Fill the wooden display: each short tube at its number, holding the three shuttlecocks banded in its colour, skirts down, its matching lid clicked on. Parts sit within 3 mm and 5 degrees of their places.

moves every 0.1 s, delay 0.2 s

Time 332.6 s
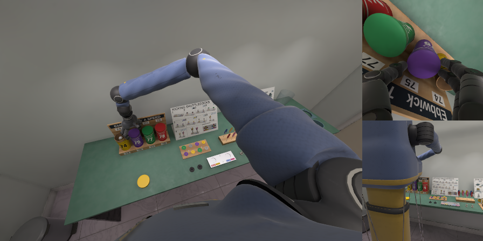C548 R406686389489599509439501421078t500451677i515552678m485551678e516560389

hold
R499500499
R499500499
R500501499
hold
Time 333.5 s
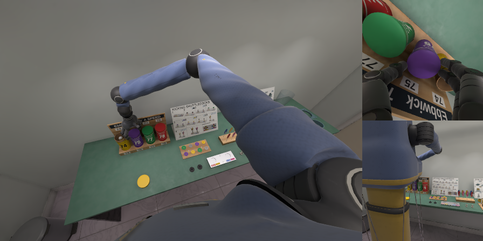C548 R406687389489599509439500421078t500451677i515552678m485551678e516561389

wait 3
Rt500508499i500494500m500495500
Rt500499500i500499500m500499500
Rt500498500i500501500m500501500
Rt500497500i500503500m500503500
Rt500497500i500504500m500504500
Rt500494500i500505500m500505500
Rt500495500m500503500
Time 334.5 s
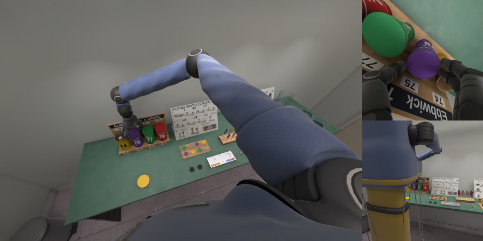C548 R406687389489599509439500421083t500448677i515554678m485553678e516561389

Rt500497500i500502500m500501500
Rm500499500
Ri500498500
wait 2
R499493498
R499487498
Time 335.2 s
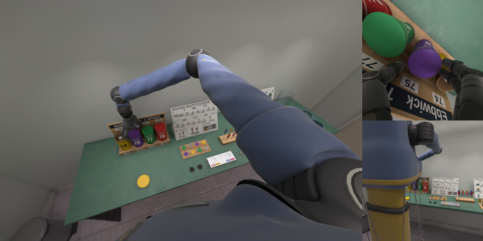C548 R406687389489599509439501421090t500443677i515556678m485556678e516561389

R499481499
R500478497
R502478489
R505480479
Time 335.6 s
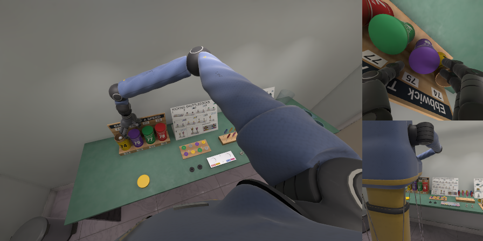C548 R406680388489599509438500421090t500443677i515556678m485556678e517557389

R510488465
R514496454t500495500i500504500m500504500e504499501
R517501448t500494500i500505500m500505500e501501500
R517503447t500495500m500505500
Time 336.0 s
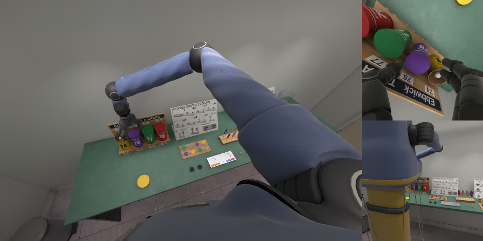C548 R410675375489599510438501421091t500443677i515556678m485556678e519554390

R515509448
R514516448
R514522450e491520497
R514526454e491521497
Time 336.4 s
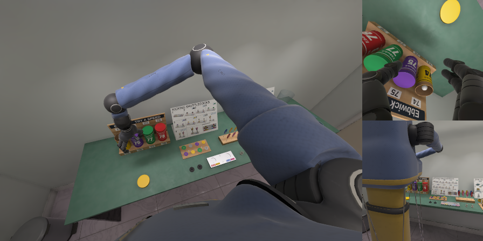C548 R417679354489599510438501421100t500438677i515560678m485560678e517558390

R514529457e491525496
R513530458e492529496
R513531458e491529495
R512532459e490531493
